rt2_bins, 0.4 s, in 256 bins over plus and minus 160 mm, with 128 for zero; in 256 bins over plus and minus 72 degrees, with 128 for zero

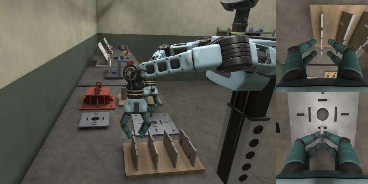R 439 -78 48, -2 39 -92, 100 0 -3, 0, tips 19 -7 129, 19 8 130, -19 8 130, -19 -8 130. L 577 262 125, 0 21 -98, -100 0 0, 28, tips 19 22 131, 19 -22 131, -19 -22 131, -19 22 131. Base. Camera 659 820 498, -14 -93 -35, -99 14 3

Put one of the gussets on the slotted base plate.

0 128 130 128 132 127 128 255 128 128 128 128 128 128 128 128 128 128 128 128 128 128 128 128 128 128 190 128 128 128 128 128 128 128 128 128 128 128 128 128 128 128
